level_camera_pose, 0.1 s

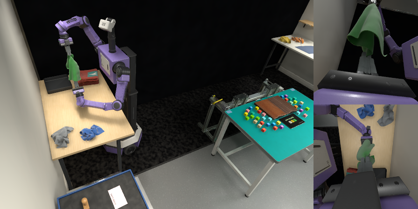R -650 862 1572, 16 97 -21, -80 0 -60, 2. L -642 1116 1560, -34 -71 61, 87 0 49, 2. Base. Camera 2219, 5 65 76, 100 -8 0
R338715643516597479420500440002 L339779640466429561587500549002 B500500500

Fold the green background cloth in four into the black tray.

R337716643516597479420500440003 L340779639465431563587500549000
